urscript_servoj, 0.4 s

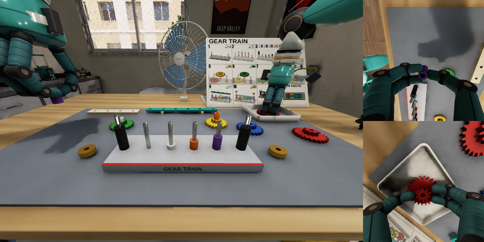R joints 106 68 -94 83 100 -71 -107, 573 -292 18, 0 0 -100, -81 59 0, 30, tips 0 -25 130, 12 22 131, -12 22 131. L joints 88 76 -54 118 -80 98 63, 416 237 111, -12 0 -99, 99 -1 -12, 6, tips 0 14 129, 12 -10 130, -12 -9 130. Torso joints 410. Base. Head 0 26. Camera 191 0 170, 90 0 -44, 0 -100 0
servoj([1.8516, 1.1854, -1.6385, 1.4560, 1.7456, -1.2408, -1.8745]) # right
rq_move(193) # right
set_thumb([0.000, -0.025, 0.130]) # right
set_index([0.012, 0.022, 0.131]) # right
set_middle([-0.012, 0.022, 0.131]) # right
servoj([1.5387, 1.3343, -0.9419, 2.0633, -1.3968, 1.7103, 1.0998]) # left
rq_move(243) # left
set_thumb([0.000, 0.014, 0.129]) # left
set_index([0.012, -0.010, 0.130]) # left
set_middle([-0.012, -0.009, 0.130]) # left
set_torso([0.410])
set_base([0.000, 0.000, 0.0000])
set_head([0.0014, 0.4513])

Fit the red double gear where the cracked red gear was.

servoj([1.9016, 1.2425, -1.6077, 1.5197, 1.7615, -1.3104, -1.8557]) # right
rq_move(186) # right
set_thumb([0.000, -0.028, 0.130]) # right
set_index([0.012, 0.026, 0.131]) # right
set_middle([-0.012, 0.026, 0.131]) # right
rq_move(255) # left
set_thumb([0.000, 0.012, 0.128]) # left
set_index([0.012, -0.007, 0.129]) # left
set_middle([-0.012, -0.006, 0.128]) # left
set_base([0.000, 0.000, 0.0001])
set_head([0.0032, 0.4499])
